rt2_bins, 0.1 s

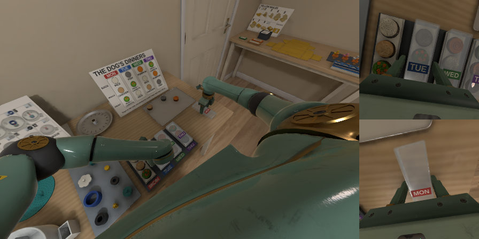R 461 -475 22, 0 0 -100, 28 -96 0, 58. L 338 -58 46, 37 8 -93, 21 -98 0, 69. Base. Camera 94 -40 637, 50 -32 -80, -54 -84 0

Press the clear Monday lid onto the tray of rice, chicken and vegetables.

0 128 129 135 128 128 128 143 128 128 136 128 128 128 94 128 128 128
